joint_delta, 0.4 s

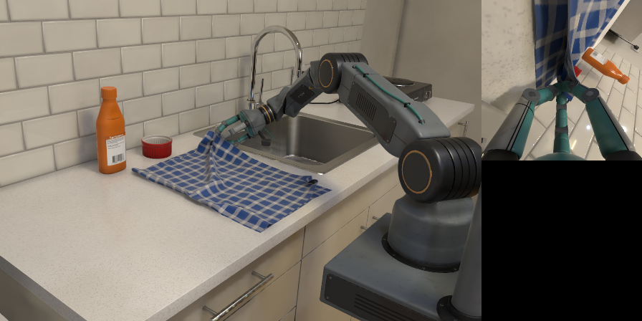R joints 32 69 55 41 91 -151, 738 -159 955, 48 77 -43, 20 38 90, 0, tips 0 -6 147, 8 2 148, -8 4 148. Torso joints 536. Camera -139 882 1412, 56 -74 -36, -78 -62 5

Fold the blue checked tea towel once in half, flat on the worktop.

R503511483495506503500t500492499i503504497m497502497
